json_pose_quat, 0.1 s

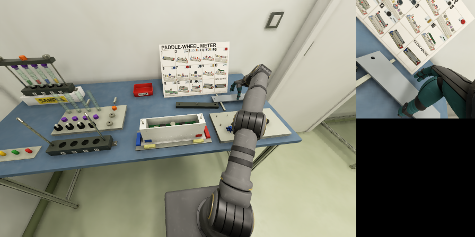R 627 -269 47, 0 0 -100, 100 0 0, 73, tips 12 -3 105, 20 82 106, 5 82 106. Base. Head -7 47. Camera 19 148 530, 68 -8 -73, -12 -99 0
{"arm": {"position": [0.627, -0.269, 0.047], "rotation": [0.001, 0.705, 0.709, 0.001], "gripper": 0.073, "thumb": [0.012, -0.003, 0.105], "index": [0.020, 0.082, 0.106], "middle": [0.005, 0.082, 0.106]}, "base": [0.000, 0.000, 0.000], "head": [-0.119, 0.822]}

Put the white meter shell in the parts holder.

{"arm": {"position": [0.591, -0.252, 0.085]}}
